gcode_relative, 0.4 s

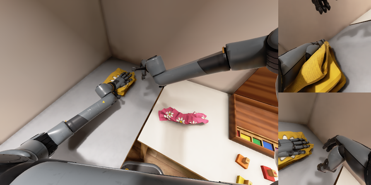R 638 39 930, 18 17 -97, 97 11 20, 57, tips 16 10 124, 27 83 125, 6 84 125, -16 83 121. L 647 172 778, 39 -19 -90, -85 31 -43, 29, tips 58 -103 74, 33 -143 97, 6 -153 101, -22 -144 96. Base. Camera 125 8 1371, 62 7 -78, 11 -99 0

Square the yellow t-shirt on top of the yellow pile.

T1 G91 G1 X0.0 Y0.0 Z0.0 A0.0 B0.0 C0.0 S57.8
T2 G91 G1 X-0.3 Y0.0 Z2.0 A0.0 B0.0 C0.0 S29.9
T2 M100 (index) 0.4 1.1 1.6
